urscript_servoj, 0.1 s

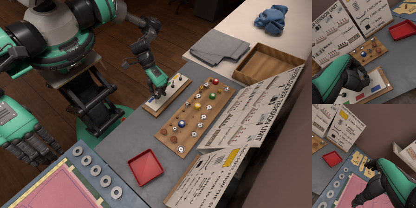R joints 88 75 -47 123 -101 93 -137, 452 -281 1122, 0 0 -100, 100 0 0, 96, tips 15 -12 123, 21 106 124, 4 106 125, -13 107 122, -28 104 102. L joints 40 48 -40 131 34 -87 58, 458 131 897, 0 -11 -99, -100 1 0, 4, tips 15 -33 124, 16 -59 126, 7 -44 67, -10 -42 60, -22 -40 54. Torso joints 229. Base. Camera 793 -237 1525, -39 43 -81, 76 65 -3
servoj([1.5439, 1.3136, -0.8231, 2.1441, -1.7545, 1.6295, -2.3905]) # right
rq_move(0) # right
set_thumb([0.015, -0.012, 0.123]) # right
set_index([0.021, 0.106, 0.124]) # right
set_middle([0.004, 0.106, 0.125]) # right
set_ring([-0.013, 0.107, 0.122]) # right
set_little([-0.028, 0.104, 0.102]) # right
servoj([0.7036, 0.8413, -0.7040, 2.2856, 0.5849, -1.5198, 1.0098]) # left
rq_move(244) # left
set_thumb([0.015, -0.033, 0.124]) # left
set_index([0.016, -0.059, 0.126]) # left
set_middle([0.007, -0.044, 0.067]) # left
set_ring([-0.010, -0.042, 0.060]) # left
set_little([-0.022, -0.040, 0.054]) # left
set_torso([0.229])
set_base([0.000, 0.000, 0.0000])

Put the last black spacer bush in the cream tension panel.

servoj([0.6927, 0.8424, -0.7098, 2.2815, 0.5720, -1.5069, 1.0112]) # left
rq_move(255) # left
set_thumb([0.015, -0.037, 0.123]) # left
set_index([0.017, -0.054, 0.125]) # left
set_middle([0.007, -0.044, 0.066]) # left
